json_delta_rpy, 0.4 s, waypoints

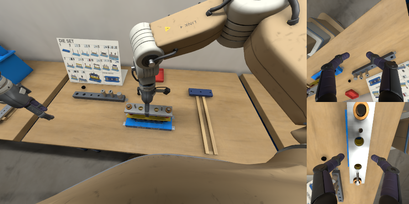R 347 -26 165, -1 0 -100, -97 25 1, 69, tips 0 -43 146, 0 42 147. L 344 389 228, 1 -1 -100, 72 70 0, 42, tips 0 29 146, 0 -29 147. Base. Head -9 56. Camera 89 -8 597, 55 -9 -83, -15 -99 0

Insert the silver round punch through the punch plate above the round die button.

{"right": {"position": {"x": -3.2, "y": -58.7, "z": 56.9}, "rotation": {"roll": 0.0, "pitch": -0.2, "yaw": -4.8}, "grip": 0.54, "thumb": {"thumb_x": 0.0, "thumb_y": -0.7, "thumb_z": -0.1}, "index": {"index_x": 0.0, "index_y": -0.4, "index_z": 0.0}}, "left": {"position": {"x": 80.9, "y": -51.8, "z": -33.5}, "rotation": {"roll": -4.3, "pitch": -4.1, "yaw": -4.8}, "thumb": {"thumb_x": 0.0, "thumb_y": 0.4, "thumb_z": 0.0}, "index": {"index_x": 0.0, "index_y": -0.7, "index_z": -0.1}}, "base": {"forward": -0.1, "left": -0.2, "turn_left": 0.0}}
